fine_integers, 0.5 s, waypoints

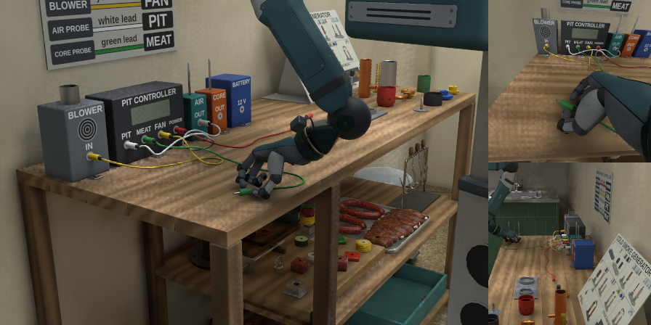R 333 233 802, 7 61 -79, 100 -6 4, 14, tips 17 27 106, 17 68 108, 6 43 74. Base. Camera -511 832 1192, 78 -55 -30, -58 -81 -2
33299,23251,80186,-19022,-18106,-6965,1397,1696,2651,10638,1732,6761,10761,639,4336,7433,0,0,0

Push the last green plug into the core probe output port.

33303,23264,79674,-19041,-18100,-6967,1391,1699,2645,10639,1697,6767,10804,639,4324,7374,1,1,2
